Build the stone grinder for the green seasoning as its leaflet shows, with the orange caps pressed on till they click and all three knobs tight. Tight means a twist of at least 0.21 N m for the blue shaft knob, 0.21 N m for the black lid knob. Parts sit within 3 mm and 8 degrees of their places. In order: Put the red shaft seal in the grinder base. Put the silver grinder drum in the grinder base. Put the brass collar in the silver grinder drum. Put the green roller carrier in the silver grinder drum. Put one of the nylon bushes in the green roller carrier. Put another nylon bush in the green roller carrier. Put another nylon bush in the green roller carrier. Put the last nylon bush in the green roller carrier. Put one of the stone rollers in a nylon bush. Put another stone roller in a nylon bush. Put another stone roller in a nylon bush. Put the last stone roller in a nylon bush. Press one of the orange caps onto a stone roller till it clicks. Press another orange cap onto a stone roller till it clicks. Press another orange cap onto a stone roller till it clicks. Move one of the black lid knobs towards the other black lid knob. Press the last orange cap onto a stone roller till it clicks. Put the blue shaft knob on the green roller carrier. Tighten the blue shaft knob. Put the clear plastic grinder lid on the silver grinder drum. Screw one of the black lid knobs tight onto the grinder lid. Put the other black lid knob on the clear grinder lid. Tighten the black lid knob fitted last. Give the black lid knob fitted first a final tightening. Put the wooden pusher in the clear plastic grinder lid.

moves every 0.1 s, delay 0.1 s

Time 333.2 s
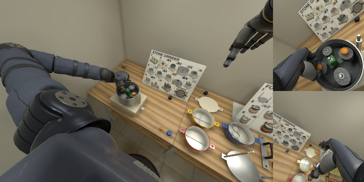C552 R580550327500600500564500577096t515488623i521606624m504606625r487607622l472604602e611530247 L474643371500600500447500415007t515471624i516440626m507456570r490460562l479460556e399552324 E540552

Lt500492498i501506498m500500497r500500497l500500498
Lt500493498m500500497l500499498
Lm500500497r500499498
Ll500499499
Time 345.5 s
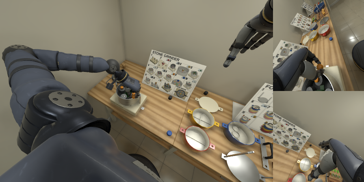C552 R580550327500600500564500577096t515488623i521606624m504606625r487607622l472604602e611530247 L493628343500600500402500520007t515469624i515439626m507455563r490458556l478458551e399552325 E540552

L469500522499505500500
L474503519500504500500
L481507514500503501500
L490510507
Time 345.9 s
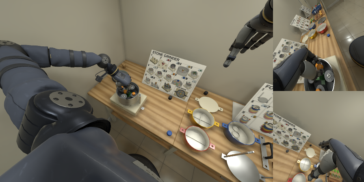C552 R580550327500600500564500577096t515488623i521606624m504606625r487607622l472604602e611530247 L481628351500600500403500525007t515469624i515439626m507455563r490458556l478458551e397549323 E540552

L498511502
L500507500
hold
hold
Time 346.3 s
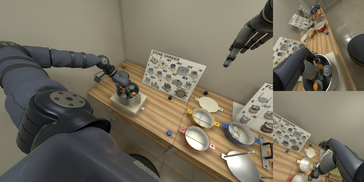C552 R580550327500600500564500577096t515488623i521606624m504606625r487607622l472604602e611530247 L479632353499600500404500527007t515469624i515439626m507455563r490458556l478458551e398550323 E540552

hold
L500501500
L500503500
L500504500
L500504500
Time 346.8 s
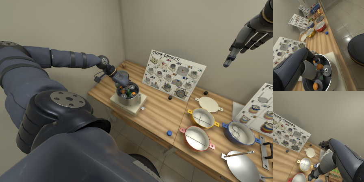C552 R580550327500600500564500577096t515488623i521606624m504606625r487607622l472604602e611530247 L479633353499600500404499527007t515469624i515439626m507455563r490458556l478458551e398550324 E540552

L499504500
L499504499
L499504499
L500504500
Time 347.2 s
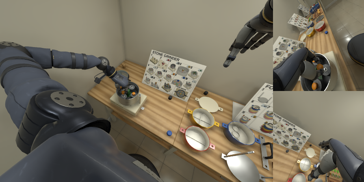C552 R580550327500600500564500577096t515488623i521606624m504606625r487607622l472604602e611530247 L478635353499600500404499527007t515469624i515439626m507455563r490458556l478458551e398551324 E540552

L500504500
L500504500
L500504500
L500504500
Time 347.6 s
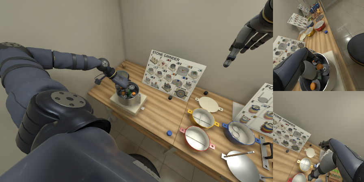C552 R580550327500600500564500577096t515488623i521606624m504606625r487607622l472604602e611530247 L478637353499600500404499527007t515469624i515439626m507455563r490458556l478458551e399551324 E540552

L499504500
L499504500
L499504499
L499504499
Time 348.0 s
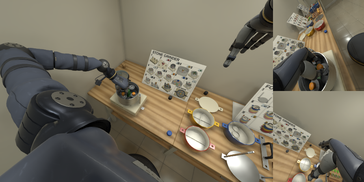C552 R580550327500600500564500577096t515488623i521606624m504606625r487607622l472604602e611530247 L478639353499600500404499527007t515469624i515439626m507455563r490458556l478458551e399552325 E540552

L499504500
L500504500
L500503500
L500503500
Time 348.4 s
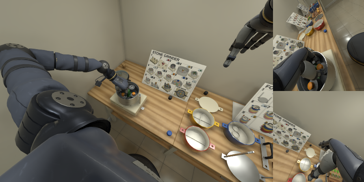C552 R580550327500600500564500577096t515488623i521606624m504606625r487607622l472604602e611530247 L478640353499600500404499527007t515469624i515439626m507455563r490458556l478458551e399553325 E540552

L500504500
L501505499
L500504499
L500504500
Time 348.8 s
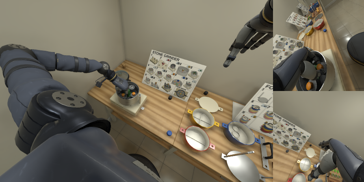C552 R580550327500600500564500577096t515488623i521606624m504606625r487607622l472604602e611530247 L478642353499600500404499527007t515469624i515439626m507455563r490458556l478458551e400553326 E540552

L500503500
hold
hold
Lt501492498i501507498r500499500
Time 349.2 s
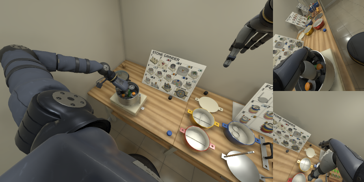C552 R580550327500600500564500577096t515488623i521606624m504606625r487607622l472604602e611530247 L478643353499600500404499527007t515469624i515440626m507455563r490458556l478458551e400554326 E540552

Lt501500500i500501500r500500499
Lt500502500i500499500r500501500
Lt500503500i500498500r500501500
Lt500503500i500496500
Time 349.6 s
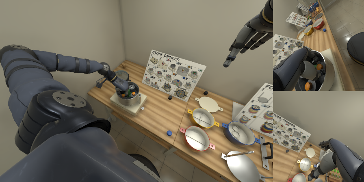C552 R580550327500600500564500577096t515488623i521606624m504606625r487607622l472604602e611530247 L478643353499600500404499527010t516472625i515438626m507455563r490459556l478458551e400554326 E540552

Lt500505500i500493500m500500502r500500502l500501501
Lt500502500i500495500m500499504r500501504l501503503
Lm500500505r500501507l501502505
Lm500501505
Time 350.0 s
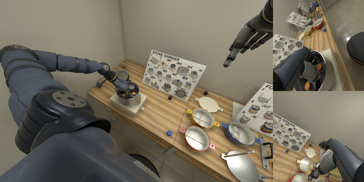C552 R580550327500600500564500577096t515488623i521606624m504606625r487607622l472604602e611530247 L478643353499600500404499527017t515475625i515432626m507455566r490460559l478461553e400554326 E540552

Lm500500504l500500502
L500498500r500500502l500500503
L500494500m499500502r500500502l500500504
L500491500r500500502l500500502
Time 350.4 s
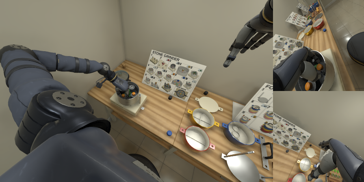C552 R580550327500600500564500577096t515488623i521606624m504606625r487607622l472604602e611530247 L478643353499600500404499527017t515475625i515431626m507455571r490460564l479461557e400554326 E540552

L501489500m500500502r500500502l500500501
L501491500m500500502
hold
Lm500501501
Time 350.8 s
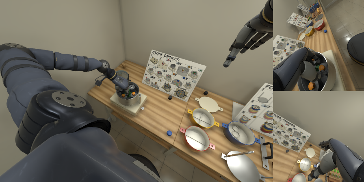C552 R580550327500600500564500577096t515488623i521606624m504606625r487607622l472604602e611530247 L478639353499600500404499527016t515475625i515431626m506455573r490460566l478461559e399552325 E540552

Lm500501501
hold
Lt500494500i500507500
hold
Lt499495500i500507500
Lt499495500i500508500
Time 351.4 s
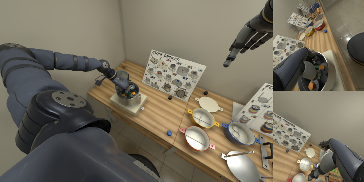C552 R580550327500600500564500577096t515488623i521606624m504606625r487607622l472604602e611530247 L478639353499600500404499527008t515470625i516437626m506456574r490460566l478461559e399552325 E540552

Lt500495500i501507500
Lt500495500i501508499
Lt500495500i501507499
Lt500495500
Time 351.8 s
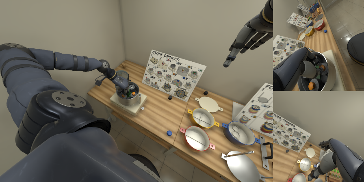C552 R580550327500600500564500577096t515488623i521606624m504606625r487607622l472604602e611530247 L478639353499600500404499527000t515464625i516446626m506456574r490460566l478461559e399552325 E540552

Lt500495500
Lt500496500
Lt500494498i501506498r500500499
L500501500t501488496i502512496m500500497r500500497l501500498
L500502500t502483493i503518493
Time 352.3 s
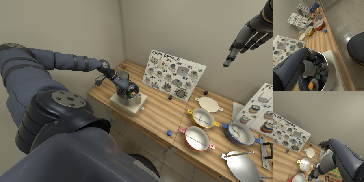C552 R580550327500600500564500577096t515488623i521606624m504606625r487607622l472604602e611530247 L478639353499600500404499527000t515460625i517449626m506456574r490460566l478461559e399552325 E540552

L500502500t502482493m500500497r500500497l501499497
L500503500t501488496i502513495m500500497r500500497
L500503500t501493497i500508497m500500497r500500497l500500498
L500500500m500500497r500499498l500500498
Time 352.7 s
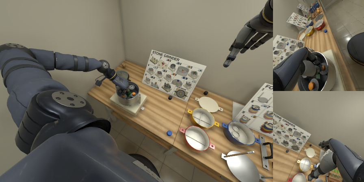C552 R580550327500600500564500577096t515488623i521606624m504606625r487607622l472604602e611530248 L478640354499600500404499527000t515460625i518451625m506456569r490460562l479460556e399553325 E540552

Lm500500499
Lr500499500l500499500
Lt501490497m500500501l500500501
Li501508497r500500501
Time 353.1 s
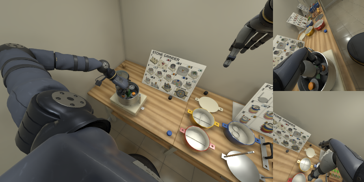C552 R580550327500600500564500577096t515488623i521606624m504606625r487607622l472604602e611530247 L478639353499600500404499527000t514461624i517451625m506456568r490459560l479460555e399552325 E540552

hold
L500501500
L500504500m500500501
L500507500
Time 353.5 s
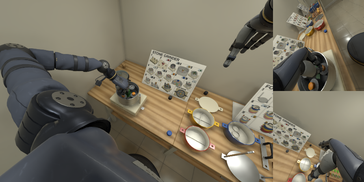C552 R580550327500600500564500577096t515488623i521606624m504606625r487607622l472604602e611530247 L478640353499600500404499527000t514461624i517451625m506456569r490459561l479460555e399553325 E540552

L500508500
L500510500
L500511500
L499512501m500500499
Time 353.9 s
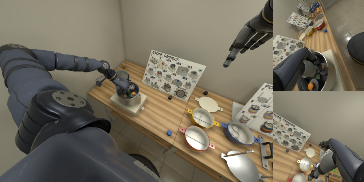C552 R580550327500600500564500577096t515488623i521606624m504606625r487607622l472604602e611530248 L478640354499600501404499527000t514461625i517452625m506456569r490459561l479460555e400553326 E540552

L499513501
hold
L499514501
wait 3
L499513501
hold
hold
R504502500500501500500 L499511501
R508503496500503500500e506494490 L499509501t501494498i500502499m500500501r500500501l500500501
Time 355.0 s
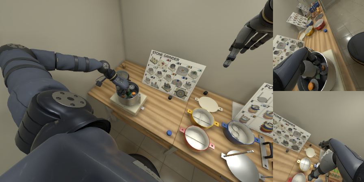C552 R580550327500600500564500577096t515488623i521606624m504606625r487607622l472604602e611530249 L478640354499600501404499526000t514461625i517452625m506456568r490459561l479460555e399553327 E540552

R515504489499505500500e509491483 L499505501t501505500i499488502m500500503r500500502l500500502
R520505483499507500500e512495479 L500499500t501514500i498481501m500500505
R525506477500509500500e514499475 L500493500t501516500i498479501m500500505r500500502l500500502
R529506473500511500500e515494470 L500487500t500513500i498477499m500500503r500500502l500500502
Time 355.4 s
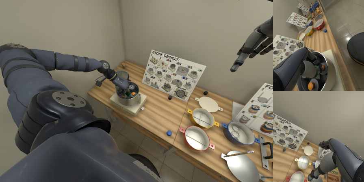C552 R586551321500600500569500572096t515488623i521606624m504606625r487607622l472604602e615528241 L478640353499600500404499527000t515465624i517446626m506457572r490459563l478460557e399552325 E540552

R531506470500511500500e514495469 L500484499t500505500i500491499r500500502
R530506470500511500500e513500470 L500483499i500499499r500500502
R530507471500511500500e511497469 L501485499i500503500l501501501
R530507473499511500500e509496468 L501486500t500499500
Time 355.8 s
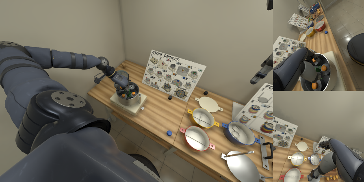C552 R599554309500600500580500560096t515488623i521606624m504606625r487607622l472604602e621527228 L478633353499600500404499527020t515477624i515428625m506457574r490459565l478460559e398550324 E540552

R529507473499510500500e509501470 L502487501500498500500
R529507472499510500500 L503488500500497500500
R530506471500511500500 L504488500500496500500
R530507470500511500500 L505489500500495499500
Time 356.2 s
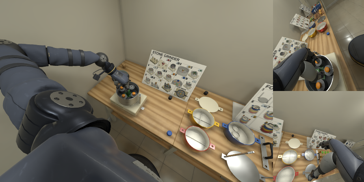C552 R614557296500600500589500545096t515488623i521606624m504606625r487607622l472604602e626529211 L479627353499600500403499524019t515477624i515429625m506457574r490459566l479461560e397547322 E540552

R530507470500511500500 L506490501500494499500
R530507471499511500500 L506491501500494500500
R529507472499511500500 L505491501500495500500
R529507472500510500500 L505490501500495500500
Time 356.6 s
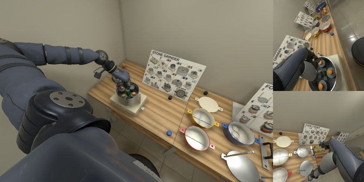C552 R627560283500600500596500529096t515488623i521606624m504606625r487607622l472604602e628532199 L481623354500600500401500515019t515477624i515429625m506457574r490459566l479461560e396546321 E540552

R530507471500510500500 L506490500500495500500
R530507471500511500500 L506491500500495500500
R529508471500511500500 L505491500500494500500
R528508472499511499500 L505491501500494500500
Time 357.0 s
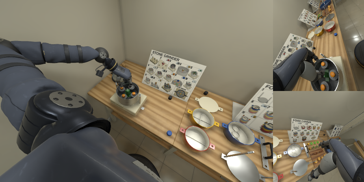C552 R638563272499600500599501515096t515488623i521606624m504606625r487607622l472604602e628536191 L483619354500600500400500509019t515477624i515429625m506457574r490459566l479461560e396546321 E540552

R526506475499510500500 L505492501500495499500
R523504479500508500500 L504493500500496499500
R517503484500506500500 L502495500500497500500
R511502489500504499500 L501497500
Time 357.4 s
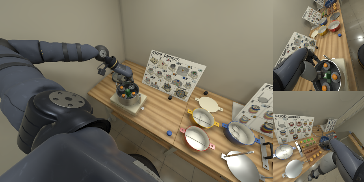C552 R650566261499600500600501501096t515488623i521606624m504606625r487607622l472604602e628539182 L485615354501600500400501501019t515477624i515429625m506457574r490459566l479461560e396545320 E540552

R505501495 L501498500
hold
hold
hold
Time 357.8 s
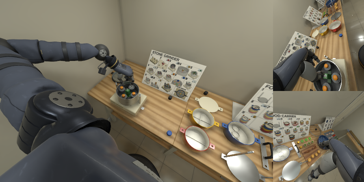C552 R653566258500600500600500497096t515488623i521606624m504606625r487607622l472604602e627540181 L486614354500600500400500500019t515477624i515429625m506457574r490459566l479461560e396545320 E540552

B500500501
B504500509
B510500523
R500501503 L499501502499499500500 B517501540
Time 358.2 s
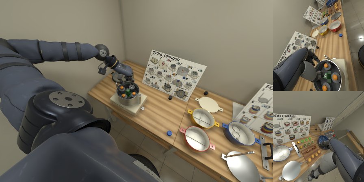C552 R653566258500600500600500497096t515488623i521606624m504606625r487607622l472604602e628540181 L486614354500600500400500500019t515477624i515429625m506457574r490459566l479461560e396545321 E540552

B523501553
R500501506 B528501561
B530502566
L499500500 B529502568
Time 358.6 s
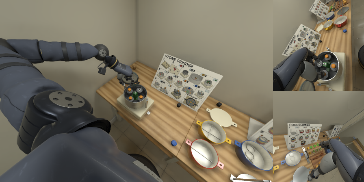C552 R653567259500600500600500497096t515488623i521606624m504606625r487607622l472604602e627540181 L486614354500600499400500499019t515477624i515429625m506457574r490459566l479461560e395544320 E540552

L498500499 B527502563
R498498498500500500500 B524501553
R499499498 B519501542
L501499499 B512500528
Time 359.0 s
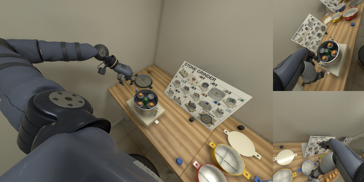C552 R653566259500600500600500497096t515488623i521606624m504606625r487607622l472604602e629540183 L485615354501600499400501499019t515477624i515429625m506457574r490459566l479461560e395544319 E540552

R500500497 L501499498 B505500513
R500499495 L501499497
hold
hold
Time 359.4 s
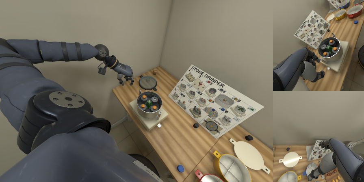C552 R653567258500600500600500497096t515488623i521606624m504606625r487607622l472604602e627540181 L486615354500600499400500499019t515477624i515429625m506457574r490459566l479461560e396545320 E540552

L500500501
hold
hold
hold
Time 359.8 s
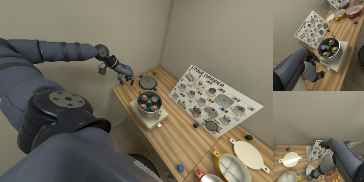C552 R653567258500600500600500497096t515488623i521606624m504606625r487607622l472604602e627540180 L486615354500600499400500499019t515477624i515429625m506457574r490459566l479461560e395545320 E540552

hold
E492499
E469497
E436493
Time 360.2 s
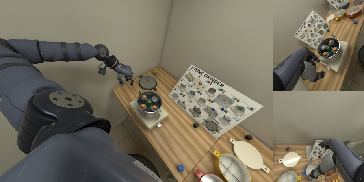C552 R653567259500600500600500498096t515488623i521606624m504606625r487607622l472604602e628540182 L485615354500600499400500498019t515477624i515429625m506457574r490459566l479461560e395545320 E540552

E404490
E383487
E380487
E394489
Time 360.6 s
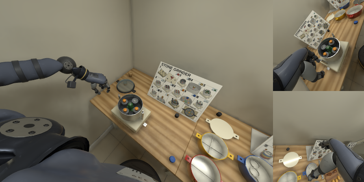C550 R634567309500600500595500532096t515488623i521606624m504606625r487607622l472604602e637541227 L444615341501600499406500465019t515477624i515429625m506457574r490459566l479461560e371545278 E520549

E425492
hold
hold
hold
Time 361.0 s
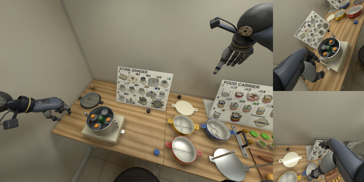C547 R596568352500600500576500565096t515488623i521606624m504606625r487607622l472604602e629541277 L408616311501600500426500433019t515477624i515429625m506457574r490459566l479461560e363546226 E498547

hold
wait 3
Rm500499500
Ri498500500m500485500r500492501l500499501
Ri496500500m500453485r500462496l502480507
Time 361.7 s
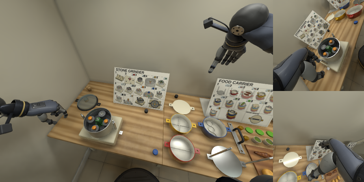C547 R593568353500600500575500566096t515488623i521606624m504605625r487606622l472604602e628541279 L406616309501600500428500431019t515477624i515429625m506457574r490459566l479461560e363546223 E497547

Ri495500500m501446465r502438471l505448498
Rm502460454r502448450l507438471
Ri498500500m502484466r503476452l505461452
Rr501496474l502488463
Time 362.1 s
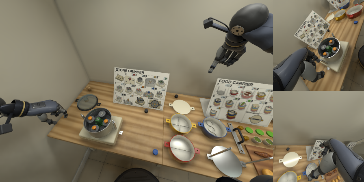C547 R593568353500600500575500566072t515488623i516604624m505546584r490541582l478542588e628541279 L406616309501600500428500431019t515477624i515429625m506457574r490459566l479461560e363546223 E497547

Rm501499494l500501484
Rr500500498
R500502501500499500500t500508501i500492501r500500499l500500498
R501505501501497500500t500512501i500489501
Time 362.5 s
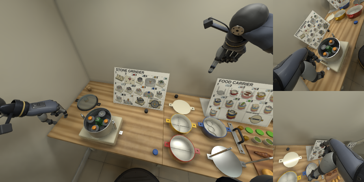C547 R593568353500600500575500566072t515488623i515605624m507544574r490540567l478539561e628541279 L406616309501600500428500431019t515477624i515429625m506457574r490459566l479461560e363546223 E497547

R502510503502495499500t500513501i500488501
R504515505502493499500t500513500i500487500
R505519506502490499500t500513500i500486500
R505523507503488499500t500513500i500488500
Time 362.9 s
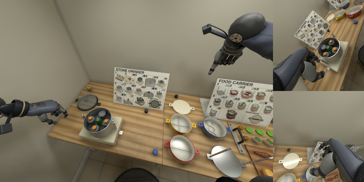C547 R595573355501600502569498573046t515505624i515587625m507544574r490540566l478539560e629543277 L406616309501600500428500431019t515477624i515429625m506457574r490459566l479461560e363546223 E497547

R506525508504487499500t500512500i500487500
R506525508504487499500t500510500i500495500
R505525508504487499500t500502500i500495500
R505525508504487499500t500502500
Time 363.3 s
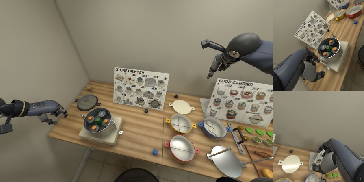C547 R597584359502600507553493585025t515519624i515575625m507544574r490540566l478539560e633548272 L406616309501600500428500431019t515477624i515429625m506457574r490459566l479461560e363546223 E497547

R506525508504487499500i500497500
R506526508504487499500t501514497i501487497m500500498r500500498l501501498
R507526508505487499500t500504499i500496499m499500500r500500499l501500499
R507526508505487499500t499499501i499503501r500500501
